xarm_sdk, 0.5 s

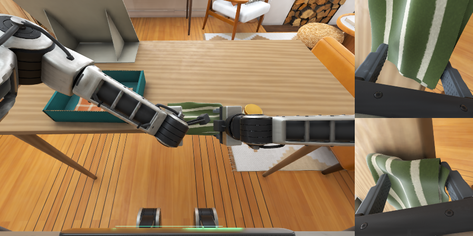R 416 -140 7, 60 16 -78, -79 -2 -61, 73. L 415 5 8, 61 -4 -79, -79 -2 -61, 74. Base. Head 0 54. Camera 113 0 462, 58 0 -81, 0 -100 0
right.set_servo_cartesian([416.1, -139.6, 7.5, -141.9, 6.5, -83.7])
right.set_gripper_position(567)
left.set_servo_cartesian([415.0, 5.1, 7.9, -142.3, -2.4, -90.4])
left.set_gripper_position(573)
base.move(0.0, 0.0, 0.0)
head.move(0.0, 54.4)

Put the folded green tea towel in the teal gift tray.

right.set_servo_cartesian([407.1, -139.6, 23.5, -143.3, 6.6, -83.9])
right.set_gripper_position(420)
left.set_servo_cartesian([405.8, 5.4, 24.6, -143.6, -2.4, -90.3])
left.set_gripper_position(419)
base.move(0.3, 0.1, 0.0)
head.move(0.1, 54.4)
